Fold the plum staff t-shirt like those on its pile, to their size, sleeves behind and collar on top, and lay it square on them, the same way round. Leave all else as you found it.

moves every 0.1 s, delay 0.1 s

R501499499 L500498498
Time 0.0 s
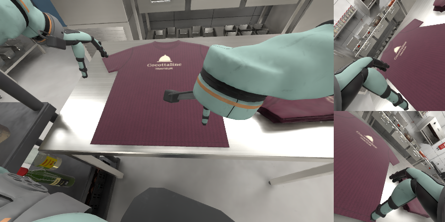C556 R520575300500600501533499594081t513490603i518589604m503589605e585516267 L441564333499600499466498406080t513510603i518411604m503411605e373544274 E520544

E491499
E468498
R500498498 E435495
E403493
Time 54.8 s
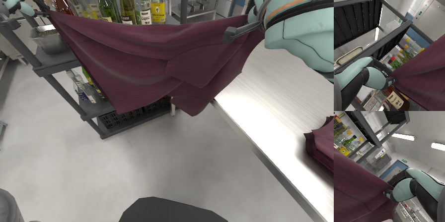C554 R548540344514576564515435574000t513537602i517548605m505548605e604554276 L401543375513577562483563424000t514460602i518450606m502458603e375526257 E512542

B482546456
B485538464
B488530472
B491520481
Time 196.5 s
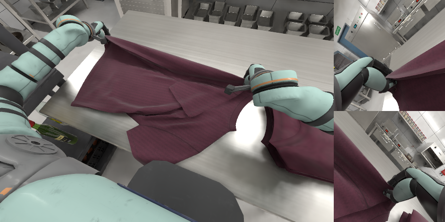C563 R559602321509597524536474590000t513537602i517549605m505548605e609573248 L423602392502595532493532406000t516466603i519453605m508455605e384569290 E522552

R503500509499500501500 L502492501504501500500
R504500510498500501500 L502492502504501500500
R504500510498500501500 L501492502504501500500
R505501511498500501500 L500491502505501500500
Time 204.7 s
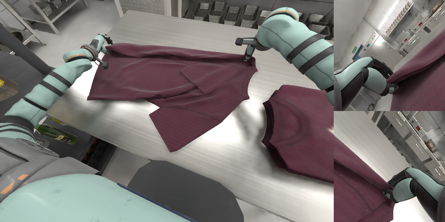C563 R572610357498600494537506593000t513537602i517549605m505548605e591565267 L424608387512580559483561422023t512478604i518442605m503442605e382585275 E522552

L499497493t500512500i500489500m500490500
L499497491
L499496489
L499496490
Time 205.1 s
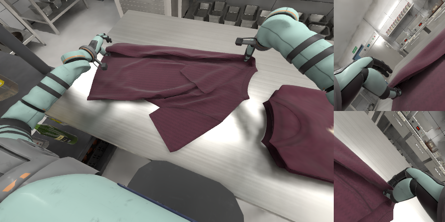C563 R572610357498600494537506593000t513537602i517549605m505548605e591565267 L423607384512580560483561422044t512489605i518432605m503432606e381585273 E522552

L499496491
hold
L500498498
hold
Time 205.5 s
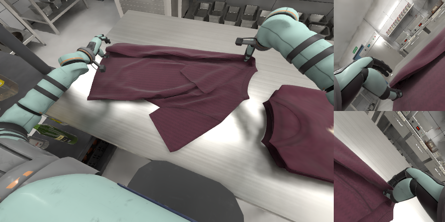C563 R572610357498600494537506593000t513537602i517549605m505548605e591565267 L423607382512580559483561422047t512491605i518431605m503431606e380585271 E522552

hold
L504498499502501500500t500499500i500501500
L507499499504501500500
L509500502504500499500
L510499505504500499500t500498500i500502500m500502500
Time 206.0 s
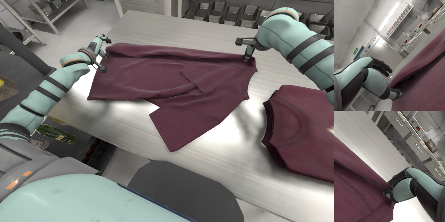C563 R572610357498600494537506593000t513537602i517549605m505548605e591565267 L424607382512578562483563424046t512490605i518431605m503431606e381587270 E522552

L509499506t501495500i499503500
L507498506501500500500t500498500m500502500
L504495503t500495500i500505500m500506500
L501494499t500493500i500508500m500508500
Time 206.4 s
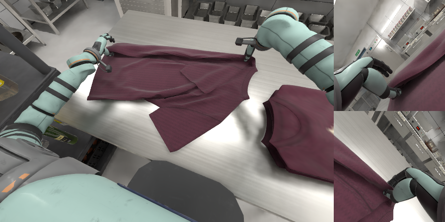C563 R572610357498600494537506593000t513537602i517549605m505548605e591565267 L428607385513576564483566426041t513487605i517434605m503433606e385591273 E522552

L500494496t500492500i500509500m500509500
L499495494t500493499i500505499m500502499
L499497494t500499500i500502500m500502500
L500498495t500496500i500505500m500505500
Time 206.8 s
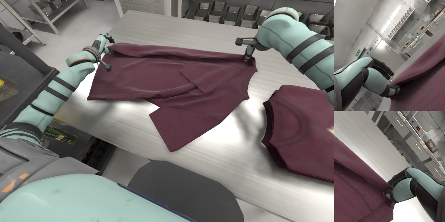C563 R572610357498600494537506593000t513537602i517549605m505548605e591565267 L428606384513576564484566426025t513480605i517442605m503441605e384591272 E522552

Li500504500m500505500
L500498498t500495500i500505500m500506500
Lt500495500i500505500m500505500
Lt500495500m500505500
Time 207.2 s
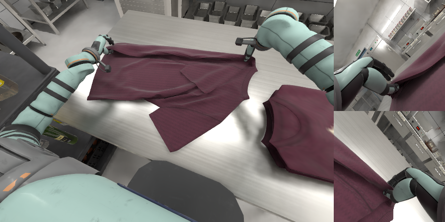C563 R572610357498600494537506593000t513537602i517549605m505548605e591565267 L428606383513575564483566426017t513476605i518446605m503446605e384591271 E522552

Lt500495500i500505500m500506500
Lt500495500i500505500m500506500
Lt500495500i500505500m500506500
Lt500495500i500506500m500506500
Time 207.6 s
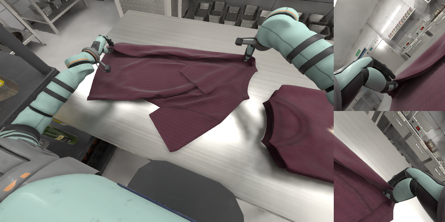C563 R572610357498600494537506593000t513537602i517549605m505548605e591565267 L428606383513575564483566426005t513470605i518452606m503453606e384591271 E522552

Lt500495500i500506500m500506500
Lt500494500i500507499m500506500
Lt500493499i500507498
Lt500491498i499506498m501504498
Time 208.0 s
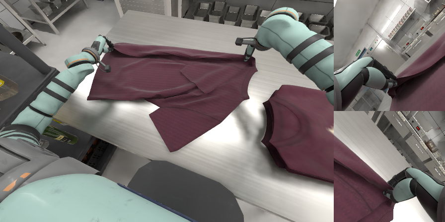C563 R572610357498600494537506593000t513537602i517549605m505548605e591565267 L428606383513575564483566426000t513468606i518456606m503459606e384591271 E522552

Lt501480493i498512495m501508496
Lt503470486i497519491m502511493
L500496497t505460478i497526486m502514491
L499493496499500500500t506460477i498526485
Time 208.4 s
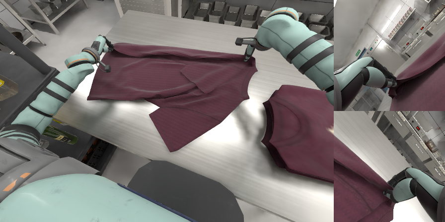C563 R572610357498600494537506593000t513537602i517549605m505548605e591565267 L428605383513575564483566426000t512468606i517457606m502461606e384591271 E522552

L499491496
L499491496499500500500
L499492496499500501500
L499493496499500501500
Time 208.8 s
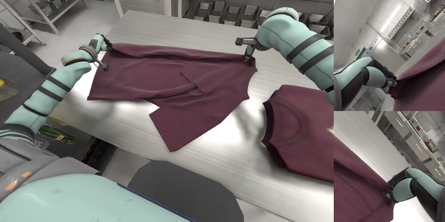C563 R572610357498600494537506593000t513537602i517549605m505548605e591565267 L427603382513577563483564425000t512467606i518457606m503461606e382588271 E522552

L499495497499500500500
L500497498
hold
hold
hold
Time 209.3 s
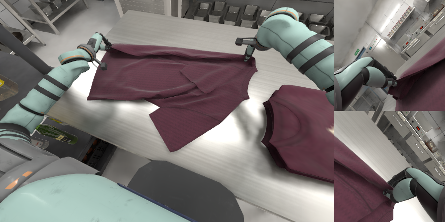C563 R572610357498600494537506593000t513537602i517549605m505548605e591565267 L426602381513577562483563424000t512467606i518457606m503461606e380586271 E522552

R499493495502500499500 L500494498499499500500
R498487492504500499500 L499490498
R497484490505500499500 L499487499499499501500
R497482489505500498500 L499486499498499501500
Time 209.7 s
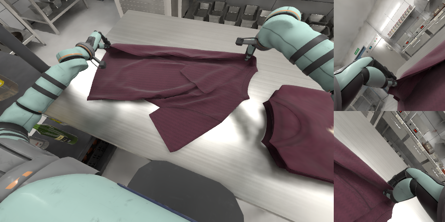C563 R571607355499600498537502593000t513537602i517549605m505548605e593565266 L426600381512578561484562423000t512467606i518457606m503461606e380585271 E522552

R497481489505500498500 L499485499498498500500e495484507
R497481489505500498500 L499484499498498500500e495484506
R496479488505500498500 L498482499497499501500e496485507
R495477487506500498500 L498481499497498501500e496484507
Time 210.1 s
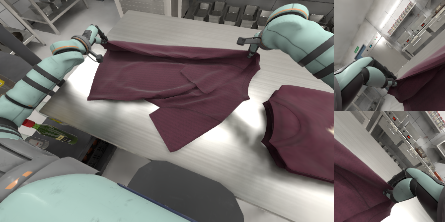C563 R570599351503600507537493593000t513537602i517549605m505548605e599564263 L425594381510580559485560421000t512467606i518457606m503461606e377579273 E522552

R495476486506500498500 L498481499498498501500
R496476485506500497500 L499480498498498500500
R496475485506500497500 L499478498498498500500
R496474485506500498500 L499477498498498500500
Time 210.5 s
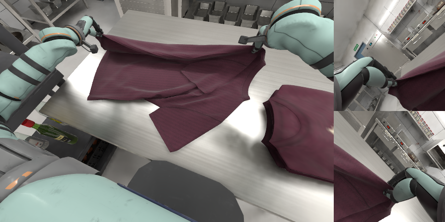C563 R568589345507598517536482591000t513537602i517549605m505548605e603561259 L424586381508583556488556418000t512467606i518457606m503461606e375571275 E522552

R495474485505500498500 L499477498498499501500
R495474485505500498500 L499477497498499501500
R496473485505500498500 L499476497498498500500
R496473485505500498500 L499475498498498500500
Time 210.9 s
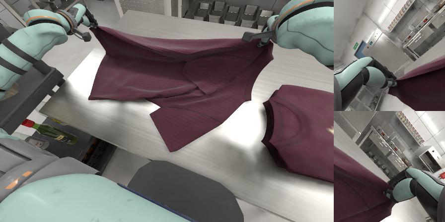C563 R565577340510596525535473589000t513537602i517549605m505548605e606558257 L423577380506584553489553416000t512467606i518457606m503461606e374563277 E522552

R496473485505500498500 L499475498
R496474486505500498500e504486498 L498476497499498500500
R496475487505500498500 L497476497498498500500
R497476487504500498500 L497476497
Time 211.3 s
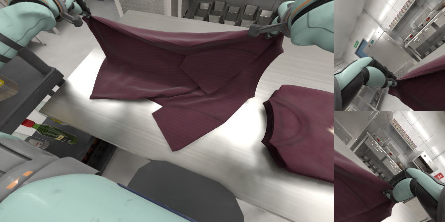C563 R563566334513593533534464587000t513537602i517549605m505548605e608552256 L423567380504586551492551415000t512467606i518457606m503461606e373555278 E522552

R497478488504500499500 L498478497499499501500
R498479489504500499500 L499480497499498501500
R498480489503500498500 L500481497
R497482489502500499500 L500482497
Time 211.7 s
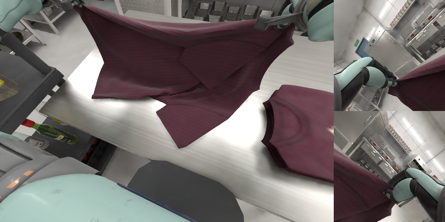C563 R562557330515591539533458585000t513537602i517549605m505548605e610547255 L422558380503587550493550413000t512467606i518457606m503461606e374548279 E522552

R497484491502500499500 L499484497500499500500
R498486492502500499500 L500486497499499500500
R499492495 L500490498
R500497497
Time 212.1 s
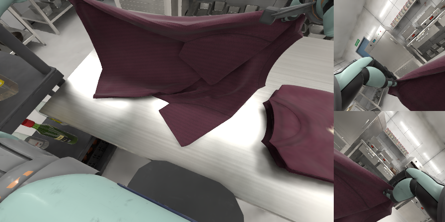C563 R561551327517590541532455583000t513537602i517549605m505548605e610543255 L421552379503587549494549413000t512467606i518457606m503461606e374544279 E522552

hold
hold
hold
hold
